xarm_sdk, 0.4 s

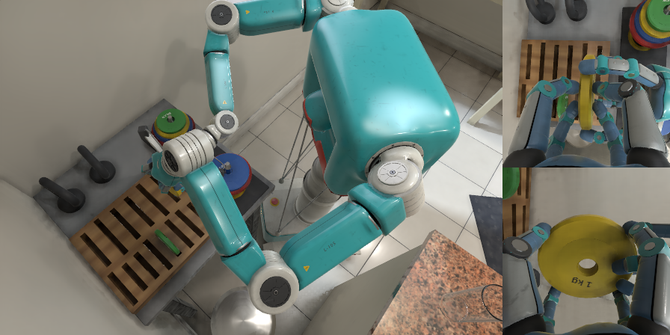R 545 139 972, 73 69 -2, 33 -33 89, 104, tips 0 -58 124, 60 0 124, 0 59 124, -57 0 124. L 544 148 1016, 42 -29 -86, -8 -95 29, 22, tips 0 18 121, 18 0 122, 0 -18 121, -20 0 123. Base. Camera 382 499 1670, -7 -47 -88, -99 11 2
right.set_servo_cartesian([545.1, 138.8, 972.2, 91.0, -27.5, 132.8])
right.set_gripper_position(700)
right.move_thumb(0.0, -58.0, 123.7)
right.move_index(60.1, 0.0, 123.9)
right.move_middle(0.0, 59.2, 123.9)
right.move_ring(-57.3, 0.0, 123.7)
left.set_servo_cartesian([543.6, 147.8, 1016.0, 161.6, -25.4, 3.3])
left.set_gripper_position(152)
left.move_thumb(0.0, 17.8, 121.3)
left.move_index(18.4, 0.0, 121.9)
left.move_middle(0.0, -18.1, 121.2)
left.move_ring(-19.9, 0.0, 122.7)
base.move(0.0, 0.0, 0.0)

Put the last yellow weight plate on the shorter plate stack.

right.set_servo_cartesian([545.1, 138.5, 975.0, 90.8, -27.5, 132.8])
right.set_gripper_position(602)
right.move_thumb(0.0, -29.6, 121.6)
right.move_index(16.0, -1.0, 119.0)
right.move_middle(-2.0, 16.2, 119.0)
right.move_ring(-13.3, -1.0, 116.7)
left.set_servo_cartesian([532.7, 159.2, 1041.9, 161.6, -25.5, 3.3])
left.set_gripper_position(125)
left.move_thumb(0.0, 16.3, 120.7)
left.move_index(16.6, 0.0, 121.5)
left.move_middle(0.0, -16.7, 120.4)
left.move_ring(-19.5, 0.0, 122.5)
